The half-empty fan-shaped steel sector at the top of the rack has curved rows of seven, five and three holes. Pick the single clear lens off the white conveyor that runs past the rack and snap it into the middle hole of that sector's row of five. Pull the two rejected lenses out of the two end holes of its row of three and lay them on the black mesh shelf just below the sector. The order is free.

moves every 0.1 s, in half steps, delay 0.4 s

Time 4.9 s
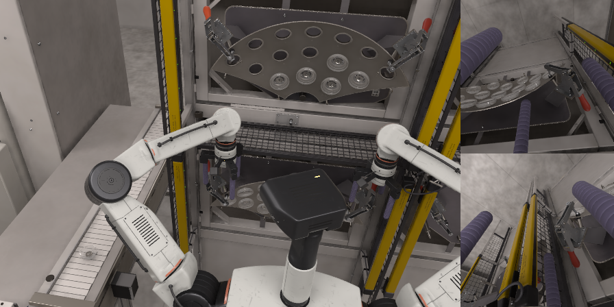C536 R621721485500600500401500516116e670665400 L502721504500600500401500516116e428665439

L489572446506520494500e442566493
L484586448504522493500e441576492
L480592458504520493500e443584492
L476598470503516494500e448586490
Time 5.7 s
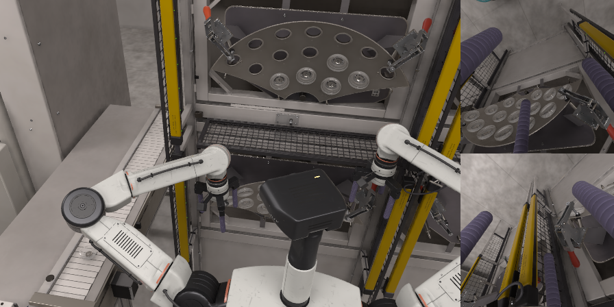C536 R621721485500600500401500516116e670665400 L497749489507600506408505538116e407692436

L459596510499504496500
L453592513499502496500
L446588511497500497500
L435580511499500499500
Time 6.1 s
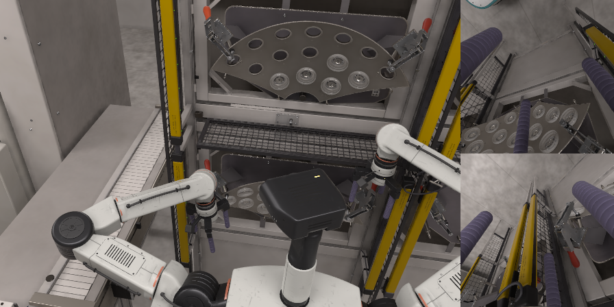C536 R620721485500600500401500516116e670665400 L489772489512599504410509543116e399711432

L424570511500500500496
L412558509499500501500
L405544507499498501494
L398526506500496503500
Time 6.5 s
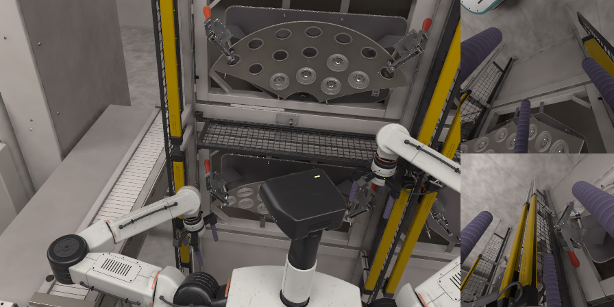C536 R621721485500600500401500516116e670665400 L477792493515599502411513544116e395728424

L393512506500494506497
L390498503499494507500
L391488502499494507500
L391482502499494507500
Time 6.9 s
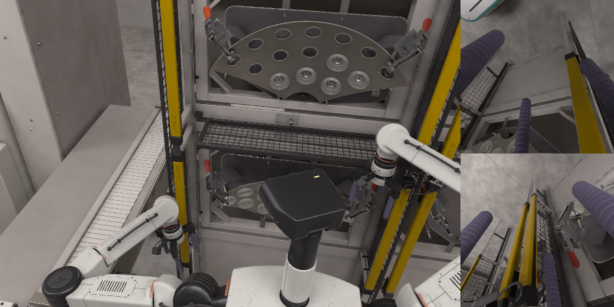C536 R620721485500600500401500516116e670665400 L456803494516599501411514543110e394745410

L391480502500494508495e503510483
L391478502500494508500e503508489
L391476502499494507497e500500494
L391476502499494507500e499496501
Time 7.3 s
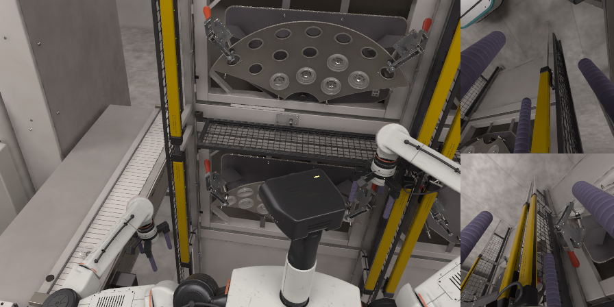C536 R620721485500600500401500516116e670665400 L432802495512599501409511539107e396752401

L391478502500494508497e499496504
L391476502500492508500e499494510
L394476502500492508500e497490514
L398476503500494508500e496488518
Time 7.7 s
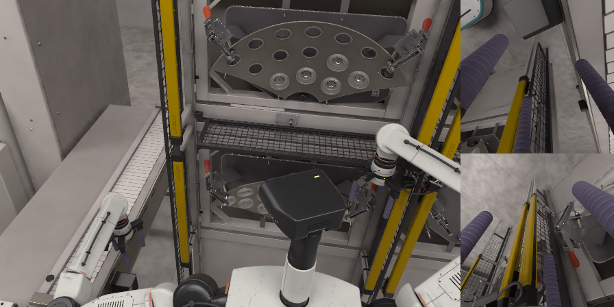C536 R620721485500600500401500516116e670665400 L408799495508600501407507535099e396753399

L405478502499496507497e496486521
L428480502500496506507e497488520
L453484502
L477488500501498504500
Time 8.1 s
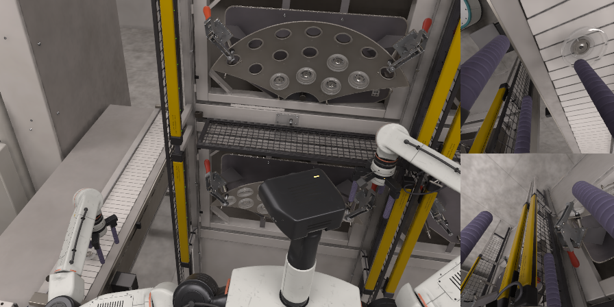C536 R620721485500600500401500516116e670665400 L381795496503600500405503530093e396752400

hold
hold
hold
hold
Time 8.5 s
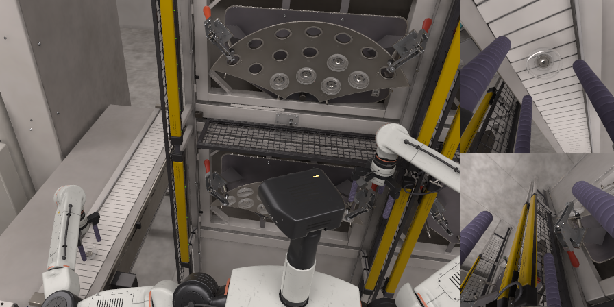C536 R620721485500600500401500516116e670665400 L372793496501600500404501528093e395751403

hold
L501496499
hold
L503494497
L503492497
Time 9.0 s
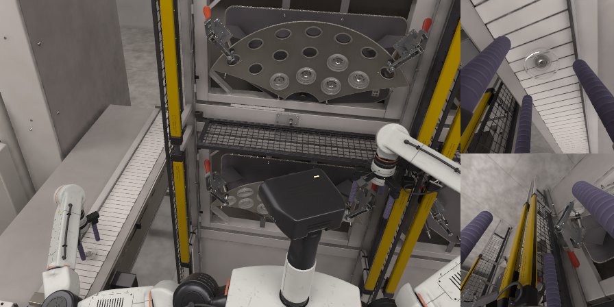C536 R620721485500600500401500516116e670665400 L372793496500600500404500528093e395751403

hold
hold
hold
L503512508500500500496
L503528520500500500493
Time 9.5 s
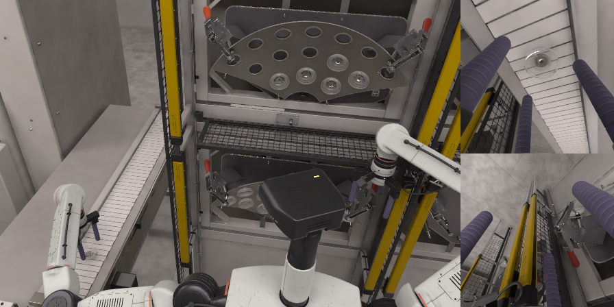C536 R620721485500600500401500516116e670665400 L372792496500600500404500528093e395750403

L501538518
L501542510501500501493
R501498496 L503538503
L501530499e503514503
L500516497
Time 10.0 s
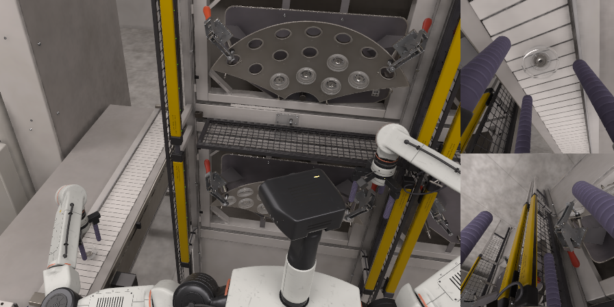C536 R620721485500600500401500516116e670665400 L372797499500600499404500528086e395749405

hold
hold
L503496497500500500463
hold
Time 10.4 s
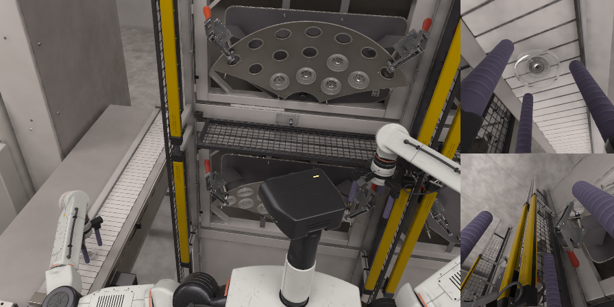C536 R620721485500600500401500516116e670665400 L372805500500600500404500528084e396752405

hold
hold
L501494499
L501482499
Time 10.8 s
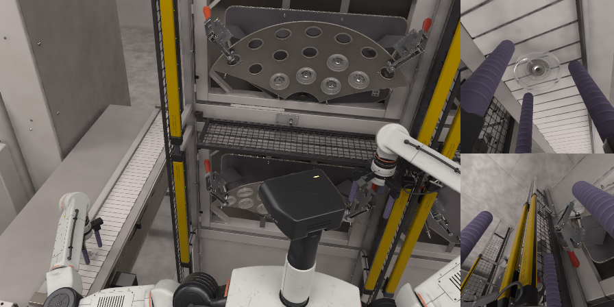C536 R620721485500600500401500516116e670665400 L372805500500600500404500528064e396752405

L501466499
L503450497
L503442497
L503450497
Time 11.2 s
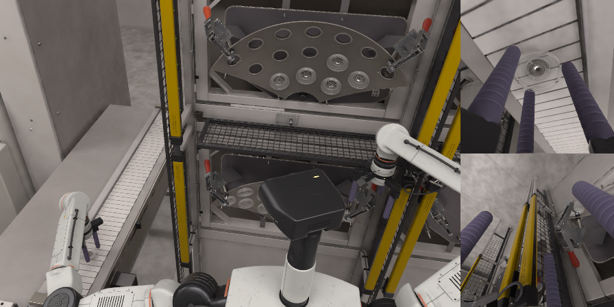C536 R620721485500600500401500516116e670665400 L372804500500600500404500528064e396751405

L501464499
L501482499
hold
L501496496
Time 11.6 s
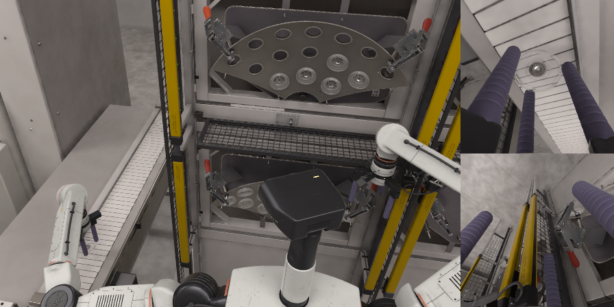C536 R620721485500600500401500516116e670665400 L372794500500600500404500528064e395748406

hold
R500498497
R492490497508500500500e508510503
R482482499516498501500e521522501 L501498499
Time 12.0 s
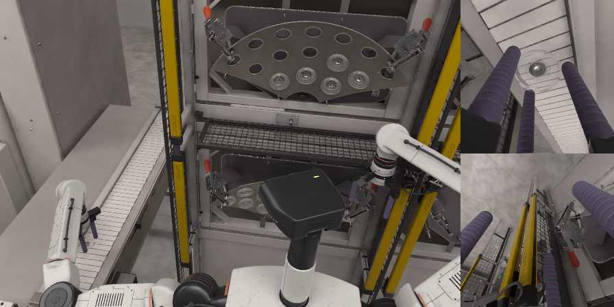C536 R620721485500600500401500516116e670665400 L372792500500600500404500528064e395747406

R472472497524496501500e525530500
R462464501531496500500e525532503
R455458503534498500500e521530507
R452456506535498501500e513518504
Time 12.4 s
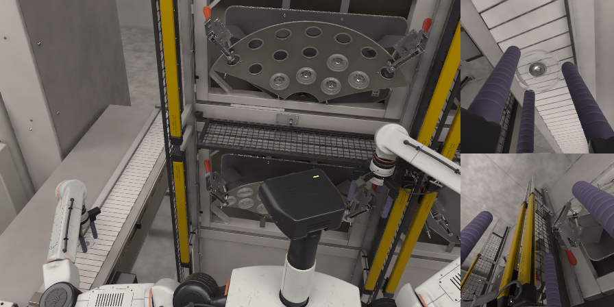C536 R617718485500600508401499514116e672667400 L372792500500600500404500528064e395747406

R452456511538496501500e507508501
R452454514538496501496e504508510
R452454517537498503500e499502513
R452454523537498503494e492494509
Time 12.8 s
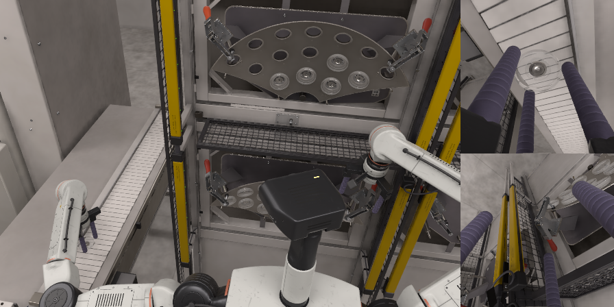C536 R608710487500595530401496512116e677673400 L372792500500600500404500528064e395747406

R452454526537496500504e487486507
R451452527537498500500e484484510
R451450530538498501500
R449450534538498501494
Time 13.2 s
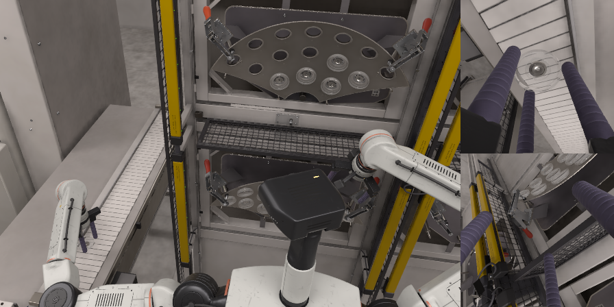C536 R597700491498583556401492509110e676672402 L372792500500600500404500528064e395747406

R449448537538498501500
R449450540538500501497e472478526
R451450544538500501500e469480531
R451448550538500501495e463478534
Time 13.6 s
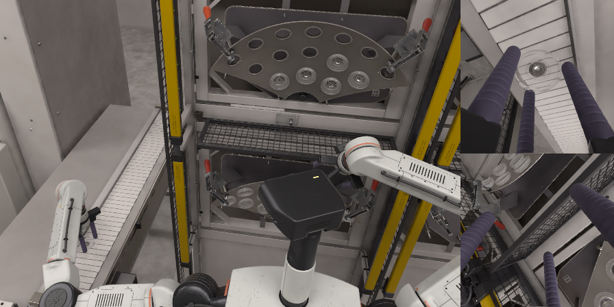C536 R585690499498565576401491505104e672668404 L372792500500600500404500528064e395747406

R449446551538500501500e458478537
R448446552538500501496e453478541
R449446557540500503500e451480547
R448446561540500503494e445484552
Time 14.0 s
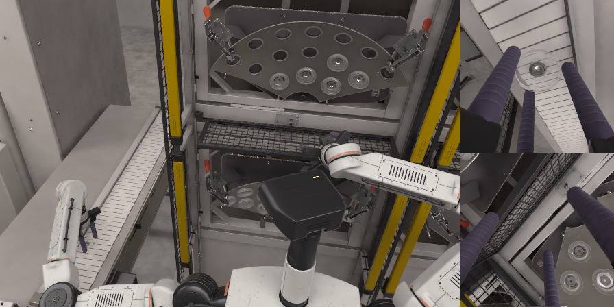C536 R573679509498541591401489502096e664662410 L372792500500600500404500528064e395747406

R449446565540502500500e438490557
R449448565538502501495e434496561
R451448567537502503500e434500561
R456452561535502501500e436504558
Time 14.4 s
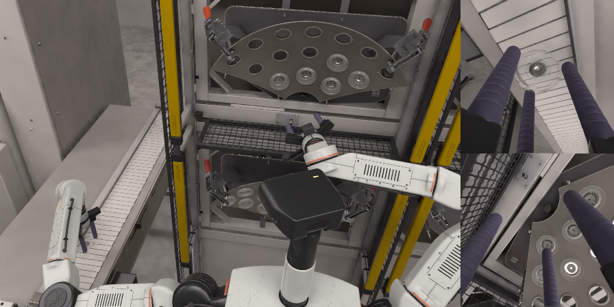C536 R561667522497514599401487499086e653658419 L372792500500600500404500528064e395747406

R468464547527502501500
R480474531518502501500
R496484513
R503494500504500499503
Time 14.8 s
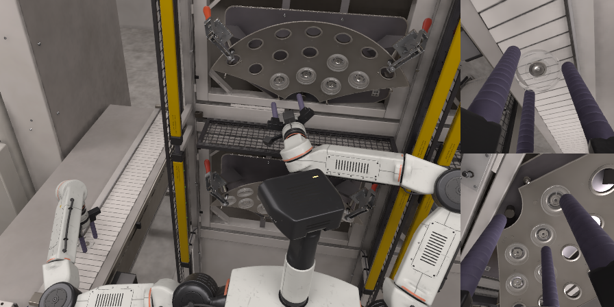C536 R549656537499488599401487498081e639657431 L372792500500600500404500528064e395747406

hold
hold
R501498499500500500495
R501498499
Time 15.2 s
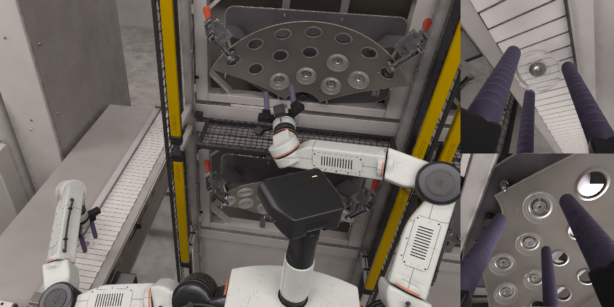C536 R546653541500480598401487497081e634657435 L372792500500600500404500528064e395747406

hold
hold
hold
hold
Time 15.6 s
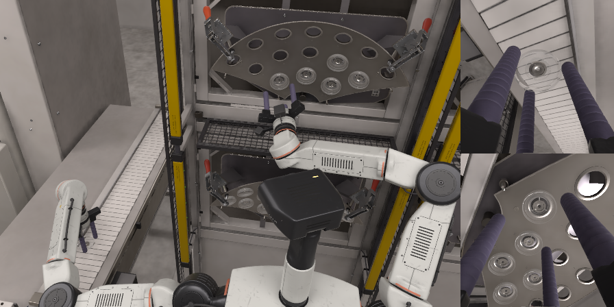C536 R546653542500479598401487497079e634657435 L372792500500600500404500528064e395747406

R504498496
R506496494
hold
R506496494
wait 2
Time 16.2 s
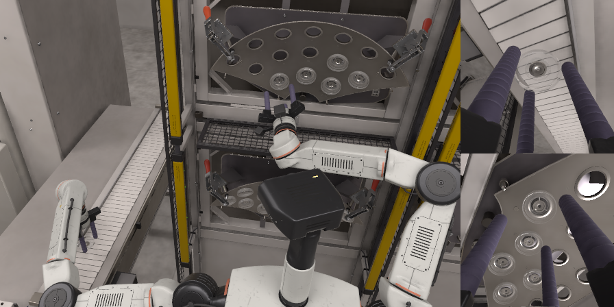C536 R546653541500479598401487497079e635657435 L372792500500600500404500528064e395747406

R501492516
R499486535
R499484552
R500482559
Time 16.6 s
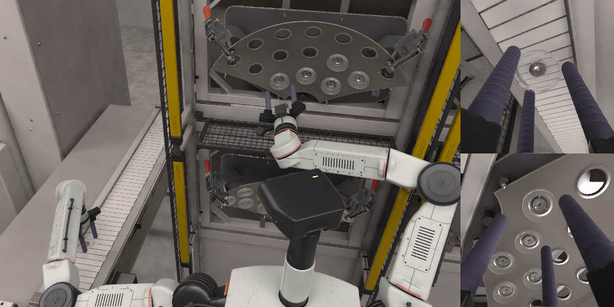C536 R547652541500479598401487497079e635657435 L372792500500600500404500528064e395747406

R502482549
R501488533
R503492514
hold
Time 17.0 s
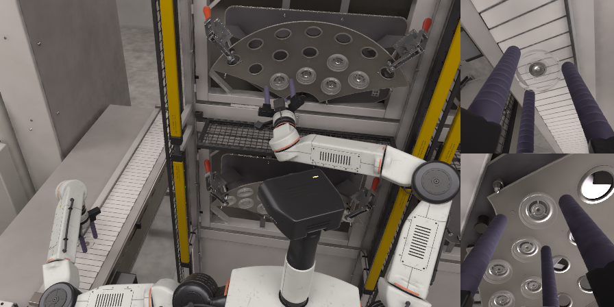C536 R546650551500480598401487498079e630659439 L372792500500600500404500528064e395747406

hold
R503498494501500501468
hold
hold
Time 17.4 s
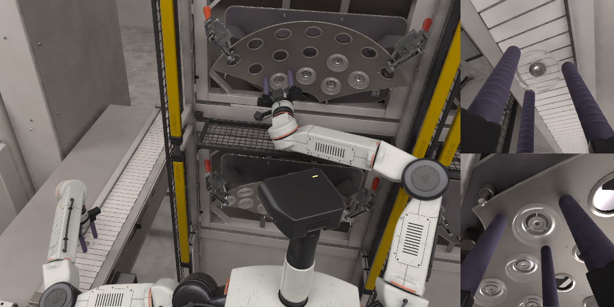C536 R546648558500479598401487497079e628660441 L372792500500600500404500528064e395747406

R503496497
R503496494
R501498484e506504503
R501502470
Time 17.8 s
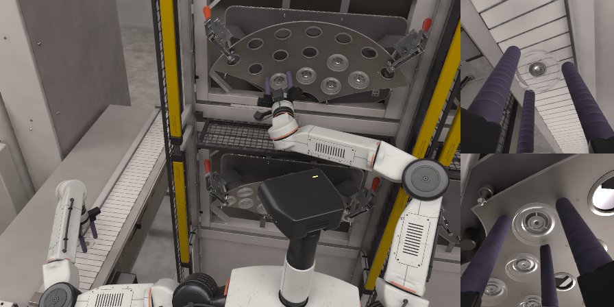C536 R546648557500479598401487497064e629660441 L372792500500600500404500528064e395747406

R503504460
R504502462500500500500
R504502476
hold
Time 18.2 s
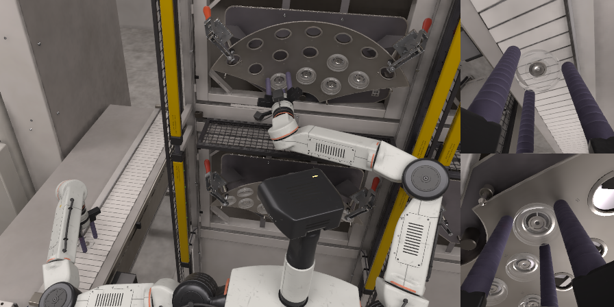C536 R546648556500479598401487497063e630660440 L372792501500600500404500528064e395747406

hold
hold
hold
hold
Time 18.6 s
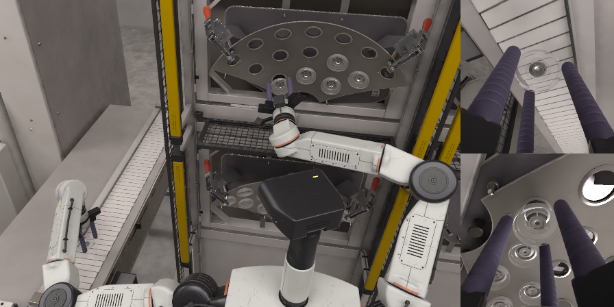C536 R546649550500479598401487497063e632659438 L372791500500600500404500528064e395747406

R503496494
hold
R501498496
hold
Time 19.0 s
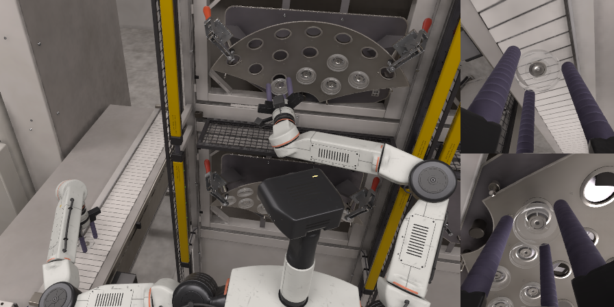C536 R546649550500479598401487497063e632659438 L372792500500600500404500528064e395747406

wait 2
R506502494493500501500
R510510490484502504500
R514516486476506507500
R516524484469508509500
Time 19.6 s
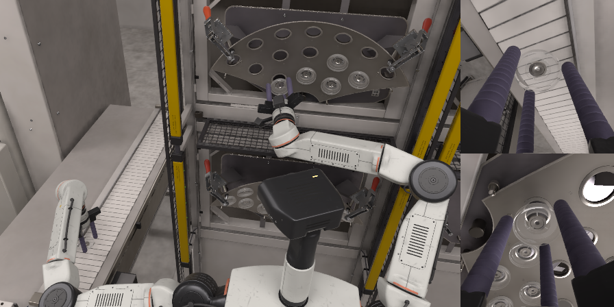C536 R546649550500479598401487497063e632659438 L372792500500600500404500528064e395747406

R514526483466508509500
R516528482465506510500e493494496
R516528482463506511500e493498499
R517528483463508509500e487498501
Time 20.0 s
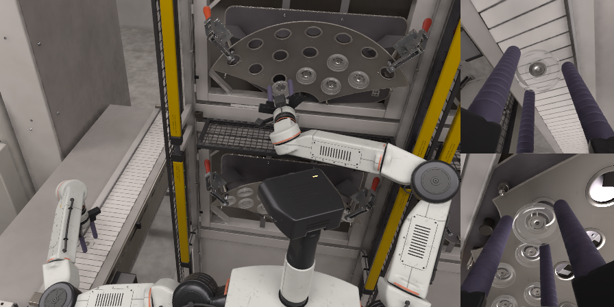C536 R548653548503493600401483502063e632657435 L372792500500600500404500528064e395747406

R516528482463508509500e486496503
R514530480465508510500e486498506
R516530482465508510500e484500507
R517530483463508509500e482502510
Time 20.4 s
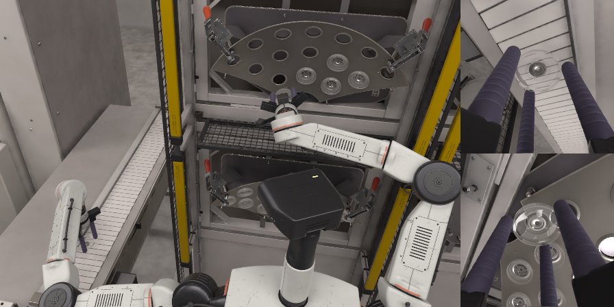C536 R550659545508520598403478512063e631655434 L372792500500600500404500528064e395747406

R518530484463508509500e480504514
R518532484465508510500e480506517
R517530486465508510500e479506518
R517530486465508510500e476506521
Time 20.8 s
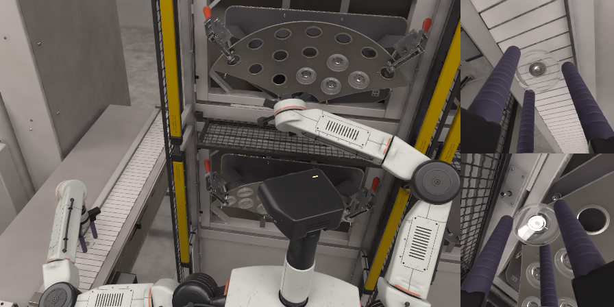C536 R553666542511546588406476524063e629655435 L372792500500600500404500528064e395747406

R518532487463508509500e475510523
R517532489463508509500
R517530491465508510500
R518530490465508510500
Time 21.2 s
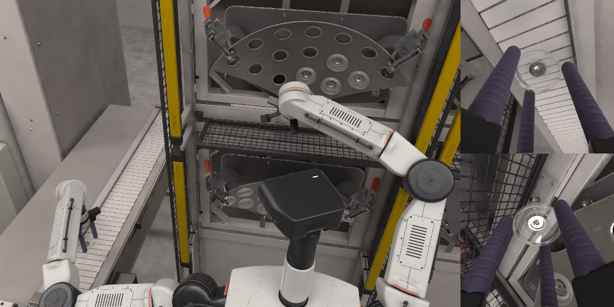C536 R557674539511569571409478536063e626656437 L372792500500600500404500528064e395747406

R517532489465506510500
R517530489465506510500e468524535
R517532489466508509500e468528535
R514536491470508507500e472526531
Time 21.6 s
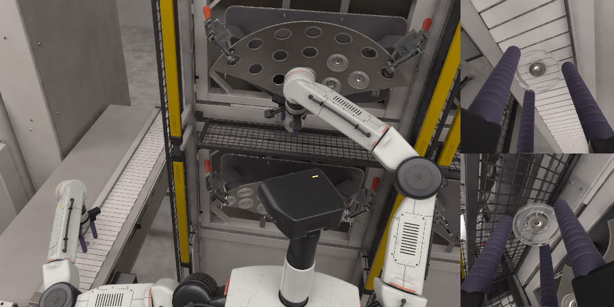C536 R560681538509587549413483547063e621658442 L372792500500600500404500528064e395747406

R510538493482504504500
R507536493490502501520
R504522493
hold
